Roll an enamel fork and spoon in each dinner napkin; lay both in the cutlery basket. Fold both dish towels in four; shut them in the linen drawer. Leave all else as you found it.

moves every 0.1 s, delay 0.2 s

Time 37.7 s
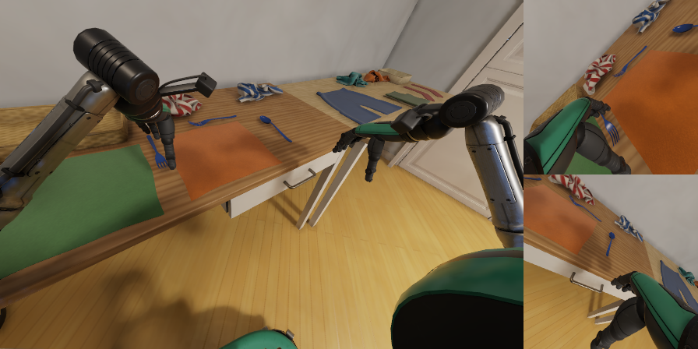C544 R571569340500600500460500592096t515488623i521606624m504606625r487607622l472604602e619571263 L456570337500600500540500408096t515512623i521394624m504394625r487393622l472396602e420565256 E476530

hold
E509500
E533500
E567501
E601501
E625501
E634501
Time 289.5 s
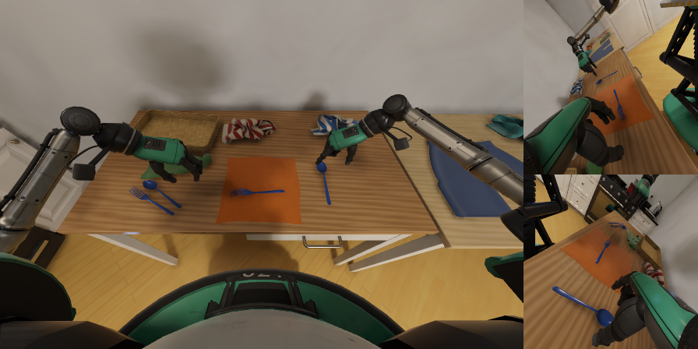C555 R564619348500600500400500499057t515497625i515595626m506544574r490540566l478539559e614564273 L450601319507600501402507482047t515484624i524422626m506422625r490460566l479460559e394581244 E500552

R498516499t500511486i501488483
R498517499t501511484i502490488
R499515499500499500500t501510488i502490494
R500513499t501512494i501491499
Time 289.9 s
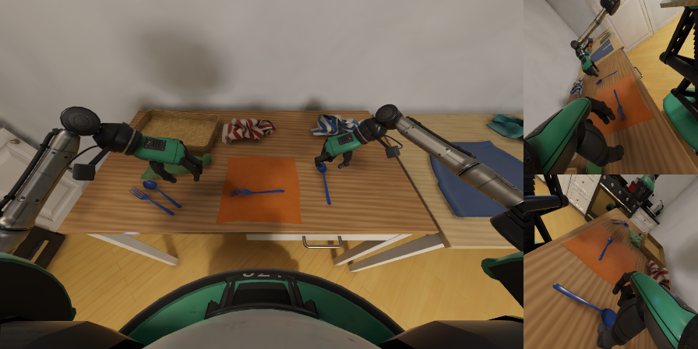C555 R563625348500600500400500499035t515511615i516578610m506544574r490540566l478539559e612567273 L450601319507600501402507482047t515484624i524422626m506422625r490460566l479460559e394581244 E500552

R501512500t501510498i500495500
R500512500t501510499i500495500
R500512501t500501500i500499500
R499511501t500498499i501496498m500500499r500500499l501500499
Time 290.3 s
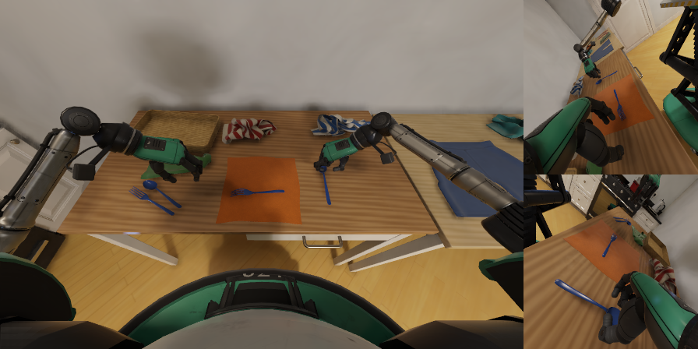C555 R563631348500600500400500498018t517524607i517569608m506544574r490540566l478539559e611569273 L450601319507600501402507482047t515484624i524422626m506422625r490460566l479460559e394581244 E500552

R499507500t500497500i501497500m501500500r500500501l501500500
Rt500503500i500498500m500500501
Rm500500501r500500501l500500501
Rt501504500
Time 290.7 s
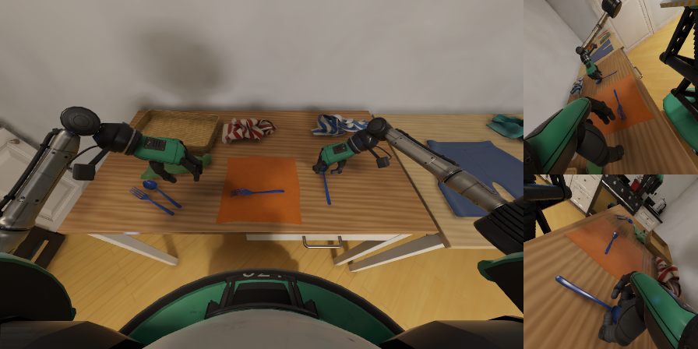C555 R562635348500600500400500499016t517524606i518565607m506544574r490540566l479539559e610570274 L450601319507600501402507482047t515484624i524422626m506422625r490460566l479460559e394581244 E500552

R500500500t500501499i500497499m500500499r500500499l500500499
R500505500t500502500i500499500m500500499l500499500
R499510500t500502499i500497499l500500499
R498512500t500501501i500500501m500500501l500500501
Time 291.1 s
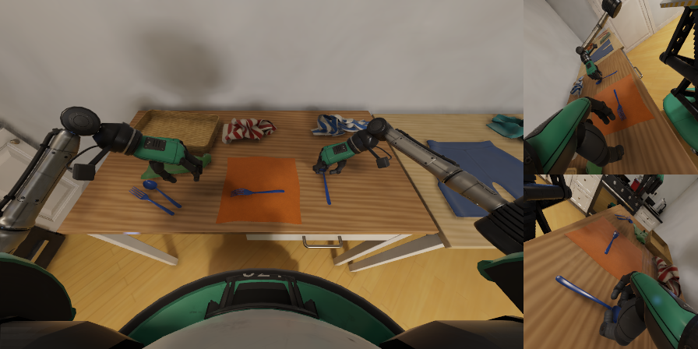C555 R563635348500600500400500499011t517528606i518564607m506544574r490540566l479539559e610570274 L450601319507600501402507482047t515484624i524422626m506422625r490460566l479460559e394581244 E500552

R498512500t500501500i500498500
R499512500i500501501
R499512500
R500507500
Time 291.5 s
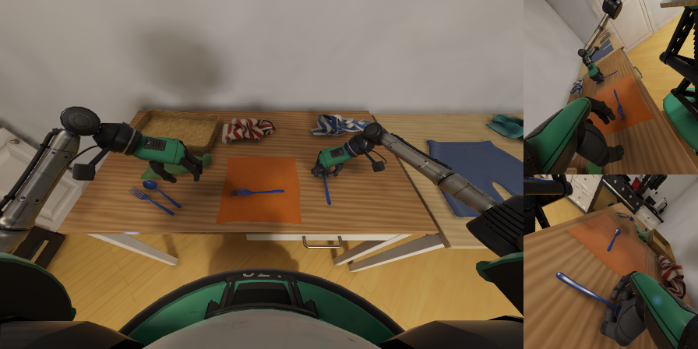C555 R562640348500600500400500498008t517530606i518563607m506543574r490540566l479539560e608572274 L450601319507600501402507482047t515484624i524422626m506422625r490460566l479460559e394581244 E500552

hold
R500500500
hold
Rt500502500i500497500
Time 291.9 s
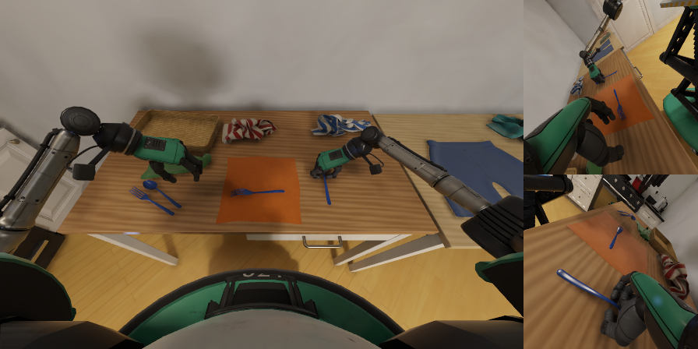C555 R562643348500600500400500499009t517530606i518564608m506543574r490540566l479539560e607573274 L450601319507600501402507482047t515484624i524422626m506422625r490460566l479460559e394581244 E500552

Rt500505500i500495500
hold
Ri500495500
Ri500495500
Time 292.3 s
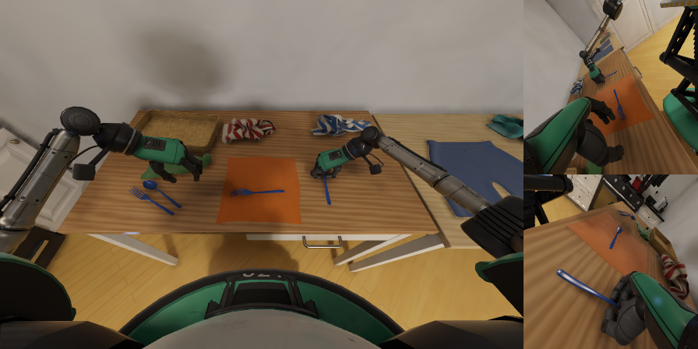C555 R562643348500600500400500499004t517533606i518561608m506543574r490540566l479539560e607573274 L450601319507600501402507482047t515484624i524422626m506422625r490460566l479460559e394581244 E500552

Rt500501500i500495500
Rt500502500i500495500
Rt500503500i500495500
Rt500503500
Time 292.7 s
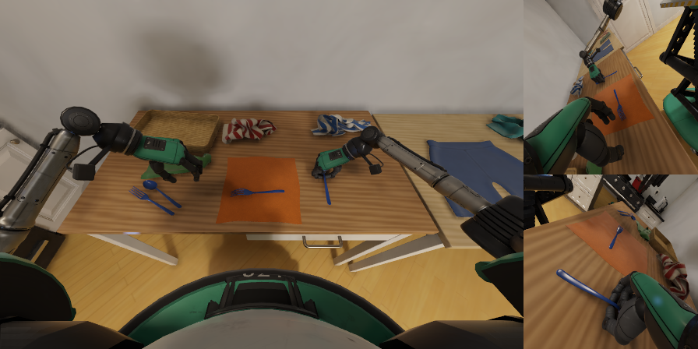C555 R562643348500600500400500499000t517536606i519556608m506543574r490540566l479539560e607573275 L450601319507600501402507482047t515484624i524422626m506422625r490460566l479460559e394581244 E500552

Rt500503500i500497500
Rt500504500
Rt500504500
Rt500500499i500499499
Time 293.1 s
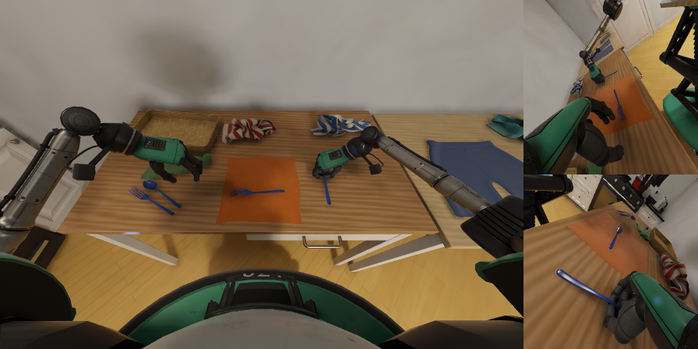C555 R562642348500600500400500499000t517539606i519552608m506543574r490540566l479539560e607573275 L450601319507600501402507482047t515484624i524422626m506422625r490460566l479460559e394581244 E500552

Rt501502498i501496498m500500499r500500499l500500499
Rt501503497i501495497m500500497r500500497l501500497
Rt501504498
Rm500500497r500500497l501500497
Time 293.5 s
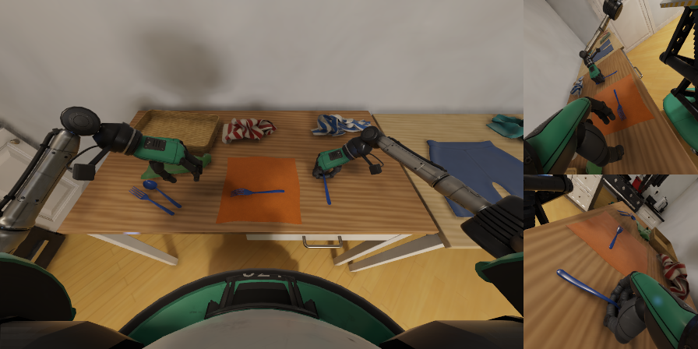C555 R562643348500600500400500499000t517540606i519551608m506543574r490540565l479539559e607573274 L450601319507600501402507482047t515484624i524422626m506422625r490460566l479460559e394581244 E500552

Rm500500497r500500497l500500497
Rm500500497r500500497
Rm500500497r500500497l500500498
Rm500500497r500501498l500501498
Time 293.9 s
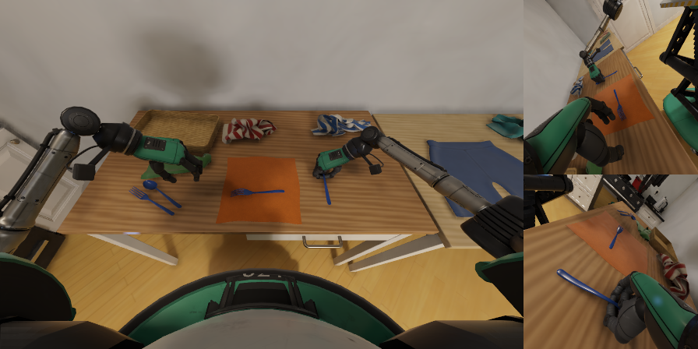C555 R562643348500600500400500499000t517540606i519550607m507544570r490540561l479539555e607573274 L450601319507600501402507482047t515484624i524422626m506422625r490460566l479460559e394581244 E500552

R500499500m500500497
R500496500m500500497r500501499
R501492500m500501498r499501499l500501499
R501489501
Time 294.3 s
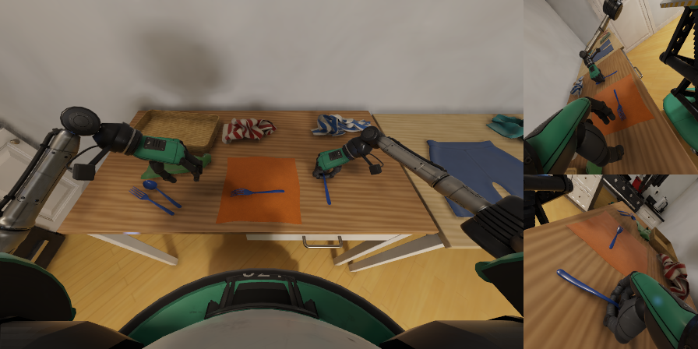C555 R562643348500600500400500499000t517540606i519550607m507544566r490540559l479540553e607573274 L450601319507600501402507482047t515484624i524422626m506422625r490460566l479460559e394581244 E500552

R500489500r500501499
R500489500r500501499
R500490499
R499490500
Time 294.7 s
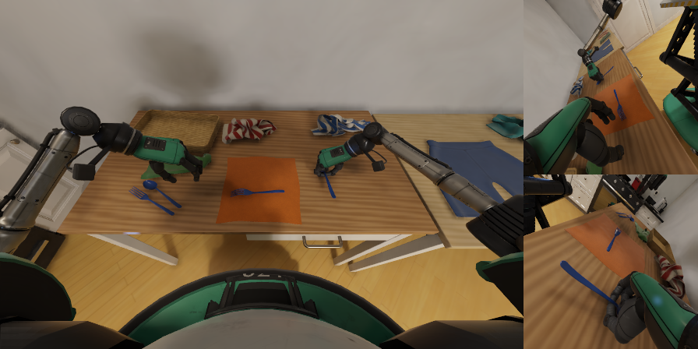C555 R562639348500600500400500499000t517540606i519550607m507545565r490541558l478541552e608572274 L450601319507600501402507482047t515484624i524422626m506422625r490460566l479460559e394581244 E500552

R499491500t500503499i500498499
Rt500502499m500500502r500500502l501500501
hold
Rm500499502r500500502l500499502
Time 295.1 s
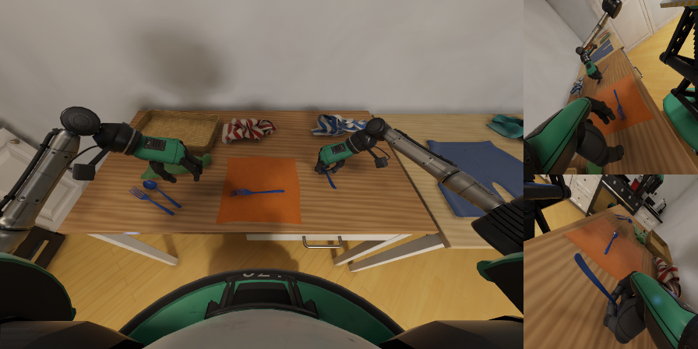C555 R562635348500600500400500499000t517540606i519551608m507545565r490542557l478541552e609571274 L450601319507600501402507482047t515484624i524422626m506422625r490460566l479460559e394581244 E500552

Rm500499502
Rr500500501
R500499500504500501500e507495494
R501499499509500501500e512495488
R501499499512500500500
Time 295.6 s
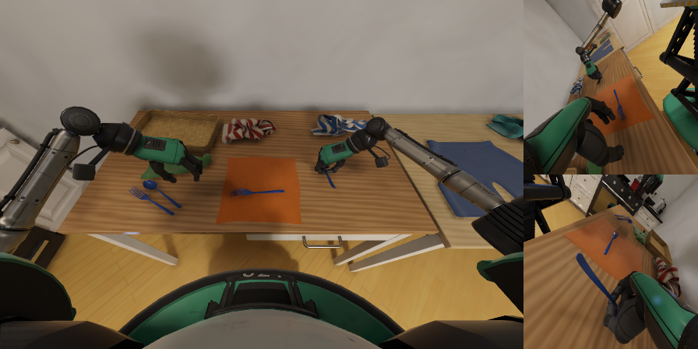C555 R562635348500600500400500499000t517539606i519551608m507543568r490542560l478540554e609571274 L450601319507600501402507482047t515484624i524422626m506422625r490460566l479460559e394581244 E500552

R500499499513500500500
R500498500513500500500
R500499499512500500500
R500500499512500500500
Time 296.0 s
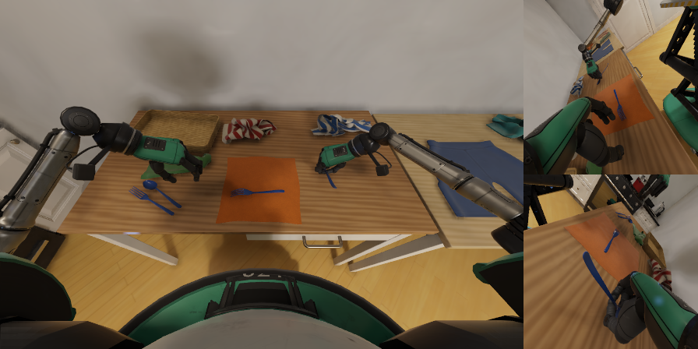C555 R562634348500599515400500499000t517539606i519551608m507543568r490542560l478540554e614569269 L450601319507600501402507482047t515484624i524422626m506422625r490460566l479460559e394581244 E500552

R500500499511500500500
R500500499507500500500
hold
R500500500501500501500
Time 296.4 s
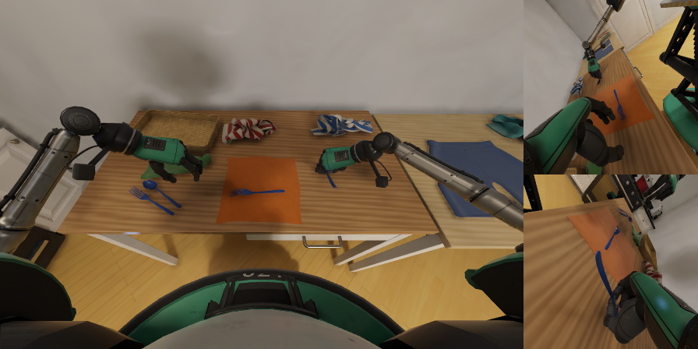C555 R562634349500595531400500499000t517539606i519551608m507543568r490542560l478540554e618568263 L450601319507600501402507482047t515484624i524422626m506422625r490460566l479460559e394581244 E500552

hold
hold
R500499494497507502500
R499499487495514504500
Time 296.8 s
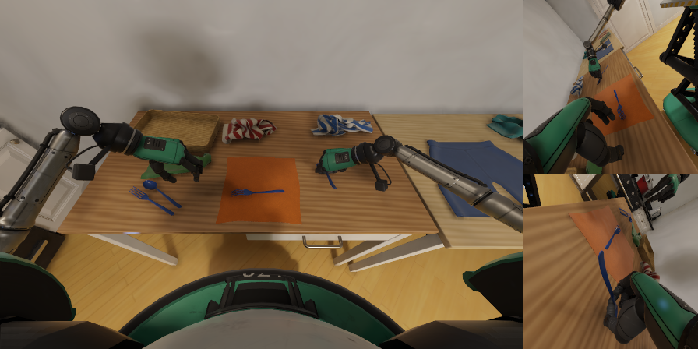C555 R562634349499594534400500499000t517539606i519551608m507543568r490542560l478540554e618568262 L450601319507600501402507482047t515484624i524422626m506422625r490460566l479460559e394581244 E500552

R499500483494518505500
R498500483494518505500
R497501484494517505500
R496501484494517505500l501500500
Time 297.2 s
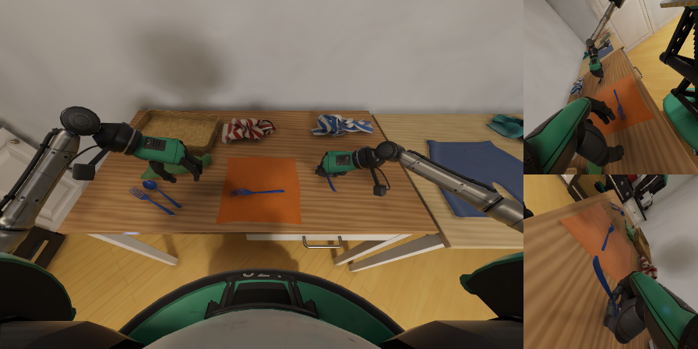C555 R562634344500596529401496515000t517539606i519551608m507543568r490542560l478540554e621566258 L450601319507600501402507482047t515484624i524422626m506422625r490460566l479460559e394581244 E500552

R495500484494518504500t501503499m500501500
R494499485494518504500i501497498m500501499r500500499l501501499
R493499485494518503500t501504498i501496498m500501498r500500498
R492500486494518503500m500500498l500501498
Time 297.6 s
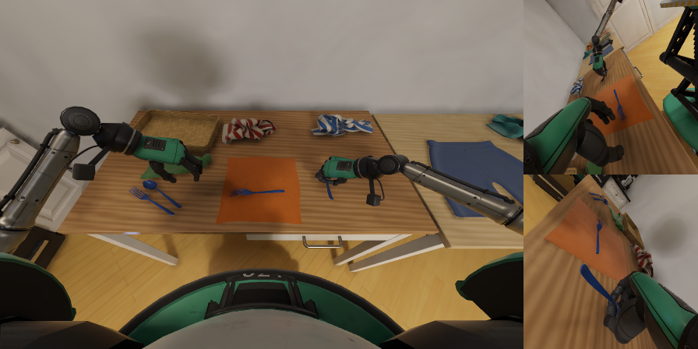C555 R560635337500598520408492539000t517539606i519551608m507544568r490542560l479540554e625563253 L450601319507600501402507482047t515484624i524422626m506422625r490460566l479460559e394581244 E500552

R491500486494518503500i500497498
R491500487494518502500
R490500487493518502500m500500499r500501499
R489500488493519501500
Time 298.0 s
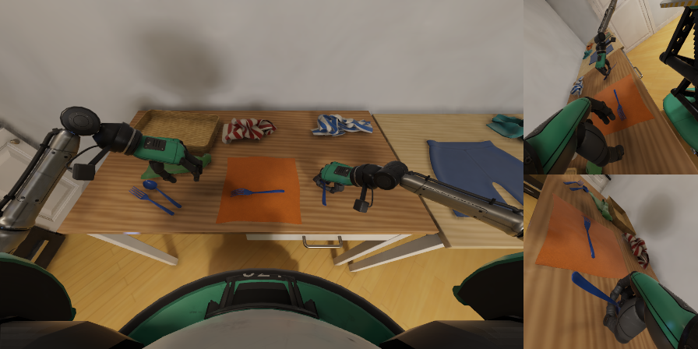C555 R557635331500599512422492562000t518540606i520550608m507544566r490542558l479541553e626561250 L450601319507600501402507482047t515484624i524422626m506422625r490460566l479460559e394581244 E500552

R488500489494519501500
R488499490495519500500
R487500491496518500500
R486500492498518500500
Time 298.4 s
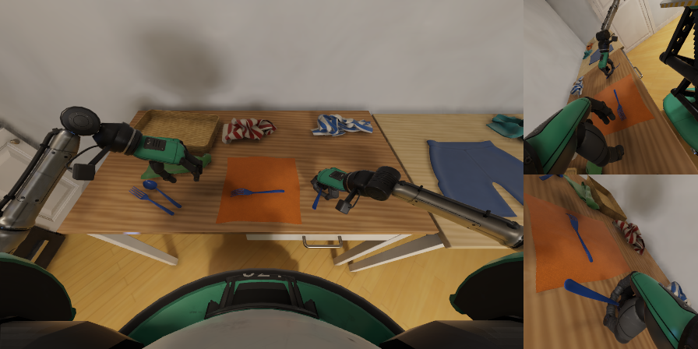C555 R553635326500600503441498581000t518540606i519551607m507544565r490543558l478541552e625564248 L450601319507600501402507482047t515484624i524422626m506422625r490460566l479460559e394581244 E500552

R486501493500518500500
R486500494500518500500e486522498
R485500496500518500500e484524500
R485500497500519500500e480526500
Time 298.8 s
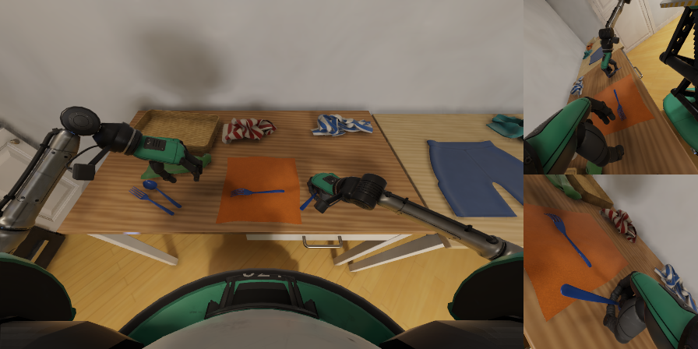C555 R547635322500600499463500593000t518540606i519551607m507544565r490543558l479541552e621572246 L450601319507600501402507482047t515484624i524422626m506422625r490460566l479460559e394581244 E500552

R485500497500519499500e477527500
R485499497500517499500
R481499498500510500500
R478500499500504500500
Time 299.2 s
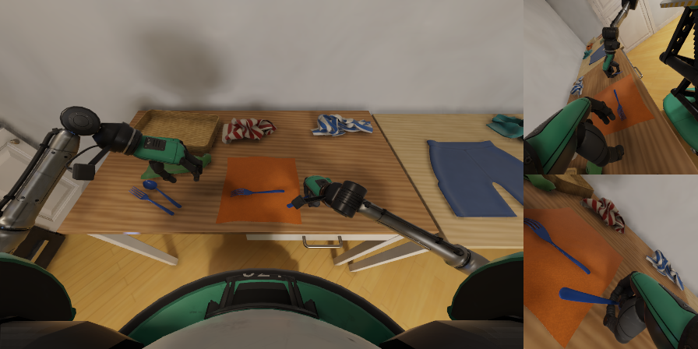C555 R542635321499600500489500599000t518540606i519551607m507544565r490543558l478541552e613582245 L450601319507600501402507482047t515484624i524422626m506422625r490460566l479460559e394581244 E500552

R484499501
hold
hold
hold
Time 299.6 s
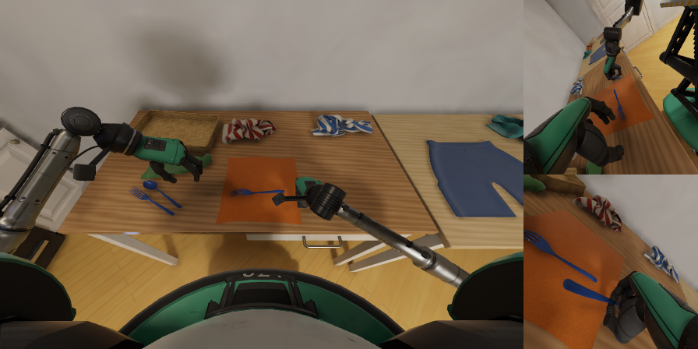C555 R534635320499600500499500600000t518540606i519551607m507544565r490543558l479541552e605590247 L450601319507600501402507482047t515484624i524422626m506422625r490460566l479460559e394581244 E500552

hold
R490500501
R480501502
R475500503
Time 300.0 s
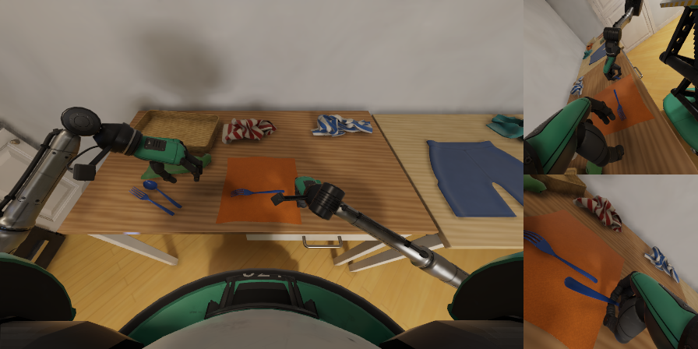C555 R534635320500600500499500600000t518540606i519551607m507544565r490543558l479541552e605590247 L450601319507600501402507482047t515484624i524422626m506422625r490460566l479460559e394581244 E500552

R475499504
R475499503
R476499503
R478499502
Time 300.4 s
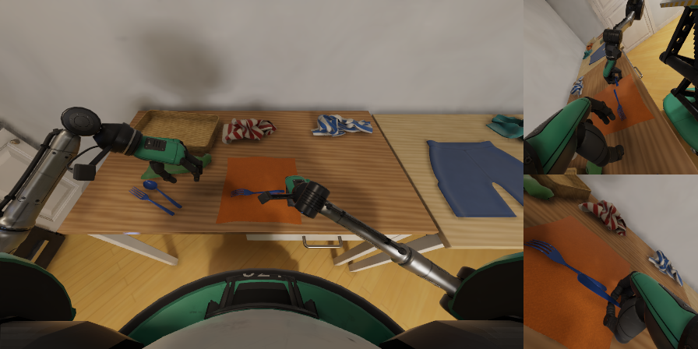C555 R525635321500600500499500600000t518540606i519551607m507544565r490543558l479541552e598595250 L450601319507600501402507482047t515484624i524422626m506422625r490460566l479460559e394581244 E500552

R479499502
R481500502
R483501502e487504508
R487501501e490502507
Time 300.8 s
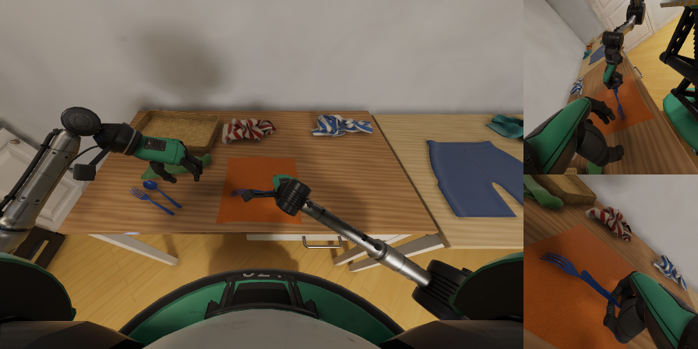C555 R516635322500600500499500600000t518540606i519551607m507544565r490543558l479541552e589598254 L450601319507600501402507482047t515484624i524422626m506422625r490460566l479460559e394581244 E500552

R490502500
R493505499
R496506500
R499505500
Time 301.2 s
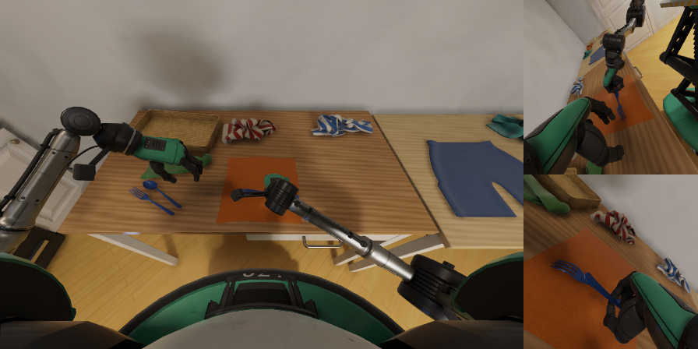C555 R510636323500600500499500600000t518540606i519551607m507544565r490543558l479541552e584599256 L450601319507600501402507482047t515484624i524422626m506422625r490460566l479460559e394581244 E500552

hold
hold
hold
R500501500
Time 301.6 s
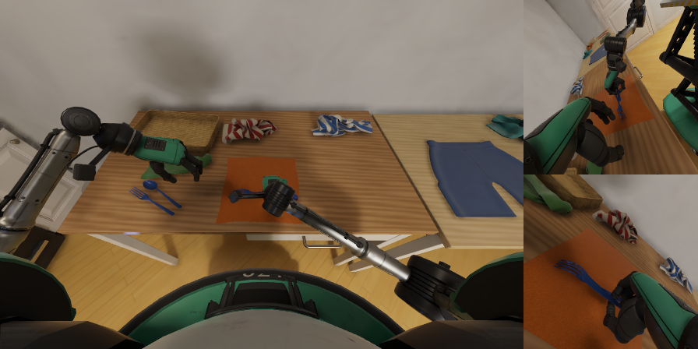C555 R509638323500600500499500600000t518540606i519551607m507544565r490543558l479541552e583600256 L450601319507600501402507482047t515484624i524422626m506422625r490460566l479460559e394581244 E500552

R500503500
R500504499
R500504499
hold
R500501500
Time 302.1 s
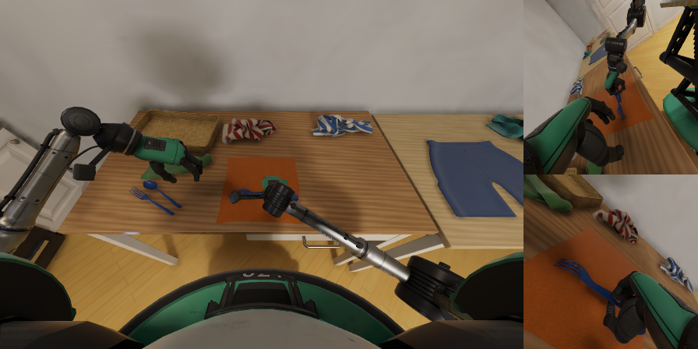C555 R509639323500600500499500600000t518540606i519551607m507544565r490543558l479541552e583600256 L450601319507600501402507482047t515484624i524422626m506422625r490460566l479460559e394581244 E500552

hold
hold
hold
Rt500500499i500501499m500500502r500499501l501500501
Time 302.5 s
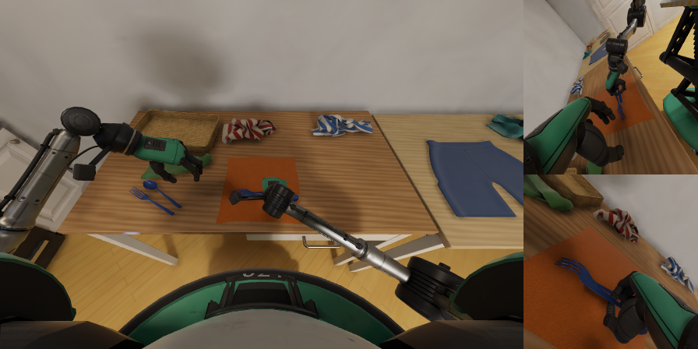C555 R509639323500600500499500600000t518540606i519551607m507544565r490543558l479541552e583600255 L450601319507600501402507482047t515484624i524422626m506422625r490460566l479460559e394581244 E500552

Rt500493501i499510500m499500504r500498503l501499504
Rt500489500i498515500m500498506r500498507l500499503
Rt500488501i498514501m500499507l500498506
Rm500500505r500500504l500499504
Rm500501503r500500502l500499503
Rr500500502
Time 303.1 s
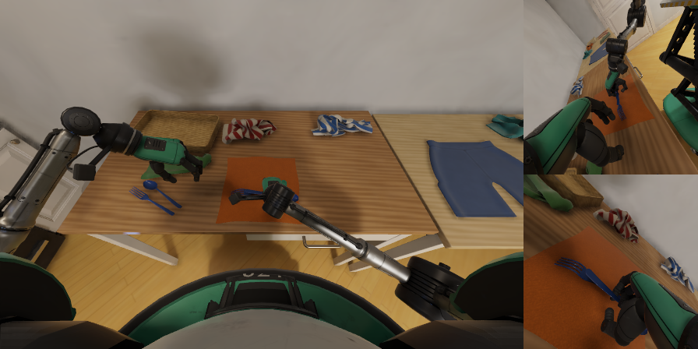C555 R509639323500600500499500600008t517530606i518564608m507543571r490540564l479540556e583600255 L450601319507600501402507482047t515484624i524422626m506422625r490460566l479460559e394581244 E500552

hold
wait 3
R501494500
R502489500
R503485500
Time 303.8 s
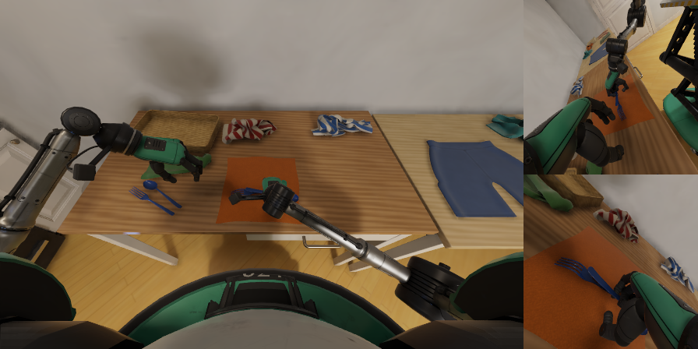C555 R509639323500600500499500600014t518527607i517567608m507544574r490540566l478539559e583600255 L450601319507600501402507482047t515484624i524422626m506422625r490460566l479460559e394581244 E500552

R502485500
R502485500
R502487500
R501492499
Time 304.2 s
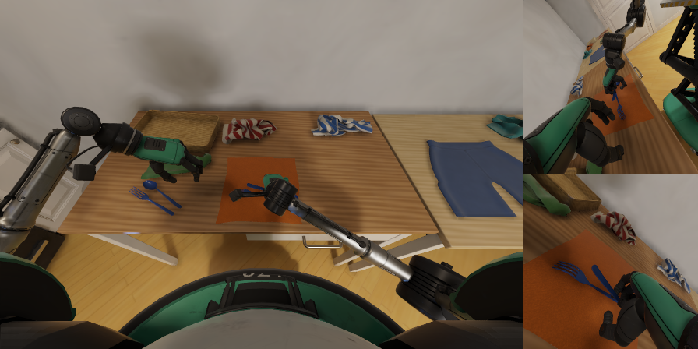C555 R510634323500600500499500600014t518527607i517567608m507544574r490540566l478539559e584600256 L450601319507600501402507482047t515484624i524422626m506422625r490460566l479460559e394581244 E500552

R500496500
R500499500
hold
R503500500t500503500i501497500
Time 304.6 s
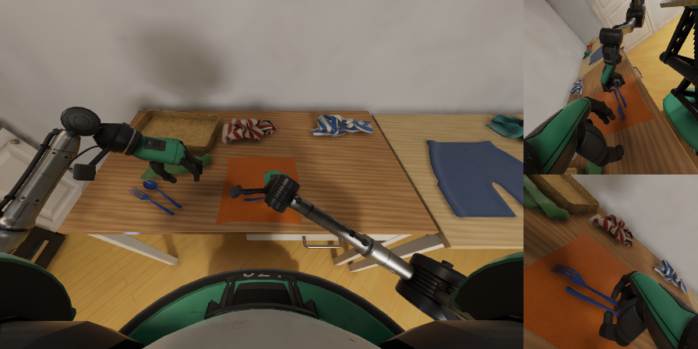C555 R510631323499600500499500600014t518527607i517567608m507544574r490540566l478539559e584599257 L450601319507600501402507482047t515484624i524422626m506422625r490460566l479460559e394581244 E500552

R514500500t500505500i501495500
R526499500i501495500
R533499499i500495500e529489491
R534500499i500495500e530487491
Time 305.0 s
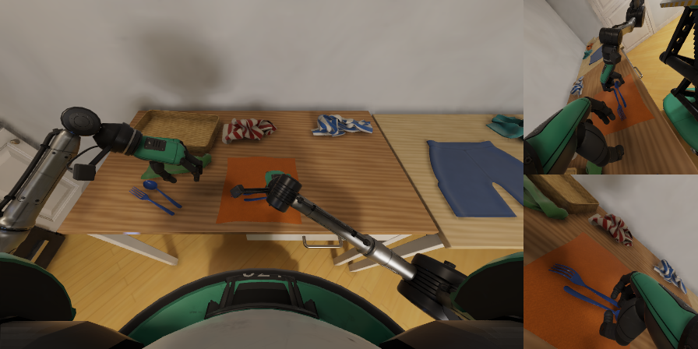C555 R512631323500600500499500600010t518529607i518565608m507544574r490540566l478539559e586599256 L450601319507600501402507482047t515484624i524422626m506422625r490460566l479460559e394581244 E500552

R533499500t500501500i500495500e529486490
R533497500t500502500i501494500e527485490
R533497500t500504500i501494500
R532499500t500504500i501494500
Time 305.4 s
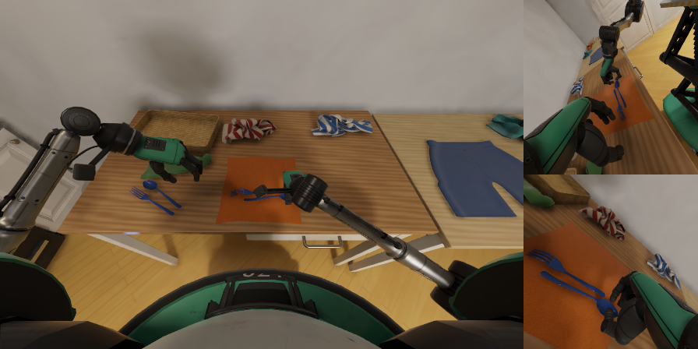C555 R526630323500600500499500600004t518532607i518559608m507544574r490540566l478539559e598594252 L450601319507600501402507482047t515484624i524422626m506422625r490460566l479460559e394581244 E500552

R524503501t500504499i500496499
R516507501
R511510501t500503500
R510509500t500503500
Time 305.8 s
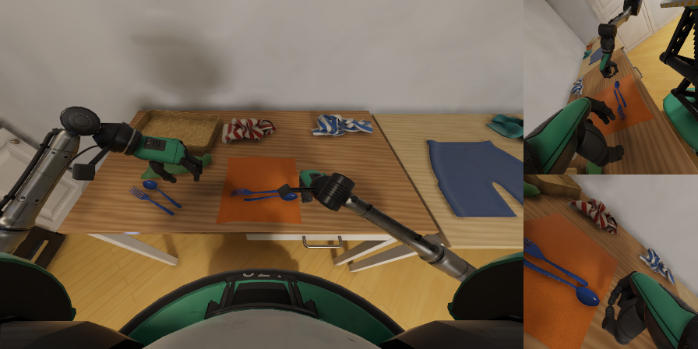C555 R538630323499600500499500600000t518536607i519552608m507544574r490540566l478539559e608587248 L450601319507600501402507482047t515484624i524422626m506422625r490460566l479460559e394581244 E500552

R506506500t500504500
Rt500505500i500499500
R501500500t500501499i500498499r500500499
Rt501503498i501495498m500500498r500500497l500501498
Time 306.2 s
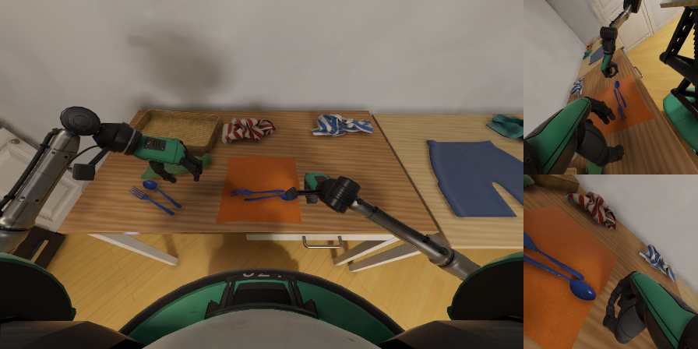C555 R542634323499600500499500600000t518539607i519552608m507544574r490540566l478539559e610586246 L450601319507600501402507482047t515484624i524422626m506422625r490460566l479460559e394581244 E500552

R500500500t501503497i501495497m500500497l501500497
R498505501m500500497r500500497l501501497
R497510502m500500497r500500497l501501498
R496512502m500500497r500500497l500500498
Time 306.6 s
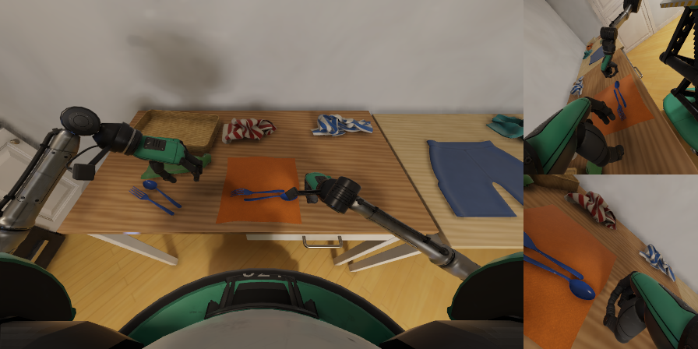C555 R542634323500600500499500600000t518540606i519551608m507544572r490540564l479539558e610586246 L450601319507600501402507482047t515484624i524422626m506422625r490460566l479460559e394581244 E500552

R496512502m500500497r500500497l500500498
R497512502m500500497r500500497l500500498
R496511502m500500497l500501498
R493507501m500500497r499501498
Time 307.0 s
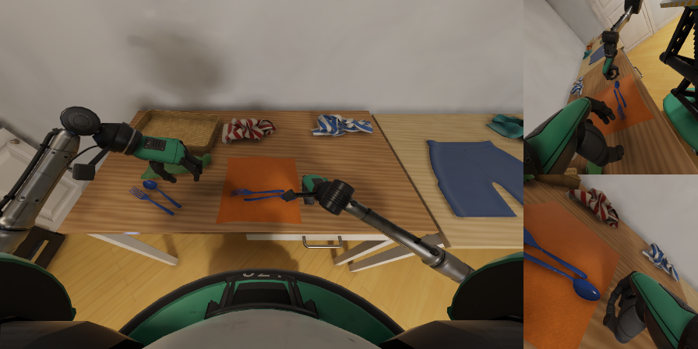C555 R541638324500600500499500600000t518540606i519551607m507544568r490540561l479540555e608588246 L450601319507600501402507482047t515484624i524422626m506422625r490460566l479460559e394581244 E500552

R490502500m500501498l500501499
R489500499r500501499l500501499
R488499499r500502499
R489499500
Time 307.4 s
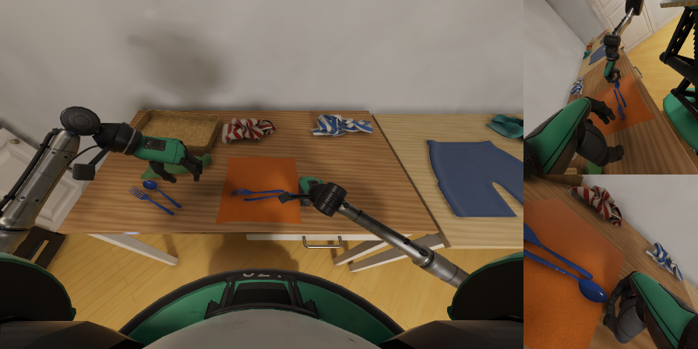C555 R538641324500600500499500600000t518540606i519551607m507544565r490541558l478541553e605590246 L450601319507600501402507482047t515484624i524422626m506422625r490460566l479460559e394581244 E500552

R489500500
R488500500
R488500499
R488500500
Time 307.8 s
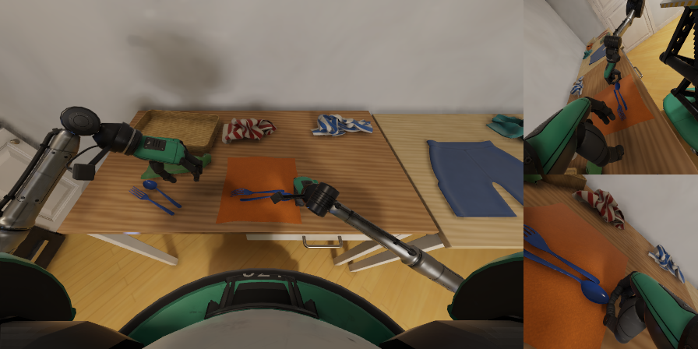C555 R533641324500600500499500600000t518540606i519551607m507545565r490543557l478542552e602592247 L450601319507600501402507482047t515484624i524422626m506422625r490460566l479460559e394581244 E500552

R490500500
R499496499e502498503
R510491498500499500500
R516483495500495500500
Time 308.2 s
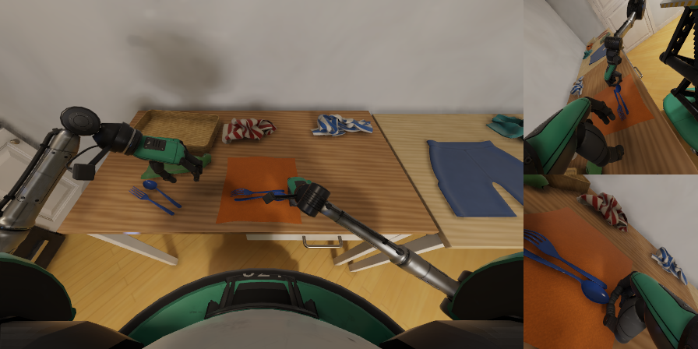C555 R529641324500600500499500600000t518540606i519551607m507545565r490543557l478542552e598595248 L450601319507600501402507482047t515484624i524422626m506422625r490460566l479460559e394581244 E500552

R516477492500491500500
R515472491500488500500
R514473491500489500500
R509483494500493500500
